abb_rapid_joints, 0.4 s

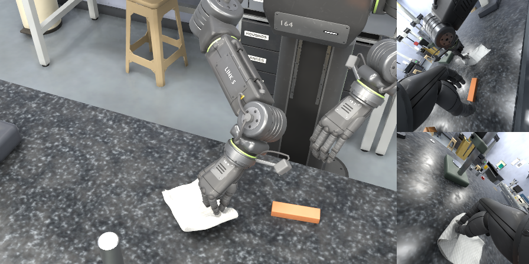R joints 98 -3 -115 45 75 -73 88, 696 -40 70, 1 -2 -100, 82 -57 2, 0, tips 12 32 105, 15 44 106, 5 38 53, -8 36 47, -18 35 42. L joints 97 52 -88 113 80 -62 28, 521 129 148, 0 0 -100, -81 59 0, 49, tips 13 -8 104, 18 -70 105, 3 -70 105, -10 -70 102, -23 -72 92. Torso joints 657. Camera 1239 143 836, -66 -27 -70, -38 93 0
T_ROB_R: MoveAbsJ [97.6,-2.6,-115.2,44.7,74.6,-73.2,88.0], vmax, fine, tool0;
T_ROB_R: g_MoveTo 0.0;
T_ROB_R: Set_thumb [12.3,31.6,105.4];
T_ROB_R: Set_index [14.5,43.8,105.8];
T_ROB_R: Set_middle [5.2,37.8,52.8];
T_ROB_R: Set_ring [-8.4,35.8,46.9];
T_ROB_R: Set_little [-18.2,35.1,42.5];
T_ROB_L: MoveAbsJ [97.1,52.0,-87.8,112.5,80.1,-62.2,28.2], vmax, fine, tool0;
T_ROB_L: g_MoveTo 49.0;
T_ROB_L: Set_thumb [12.8,-8.4,104.4];
T_ROB_L: Set_index [18.0,-70.1,105.0];
T_ROB_L: Set_middle [3.4,-70.0,105.5];
T_ROB_L: Set_ring [-10.5,-70.1,102.4];
T_ROB_L: Set_little [-23.2,-71.8,91.7];
Set_torso [657.1];

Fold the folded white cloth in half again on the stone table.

T_ROB_R: MoveAbsJ [97.0,-2.1,-115.6,45.6,74.1,-72.9,89.1], vmax, fine, tool0;
T_ROB_R: Set_thumb [13.4,45.0,100.6];
T_ROB_R: Set_index [15.2,33.7,102.0];
T_ROB_R: Set_middle [5.2,37.9,52.9];
T_ROB_R: Set_ring [-8.8,35.3,47.4];
T_ROB_R: Set_little [-17.6,34.4,43.1];
T_ROB_L: MoveAbsJ [97.1,51.9,-87.8,112.5,80.0,-62.3,28.4], vmax, fine, tool0;
T_ROB_L: g_MoveTo 49.4;
T_ROB_L: Set_thumb [12.9,-8.5,104.4];
T_ROB_L: Set_middle [3.4,-70.2,105.5];
T_ROB_L: Set_ring [-10.5,-70.3,102.4];
T_ROB_L: Set_little [-23.5,-71.9,92.1];
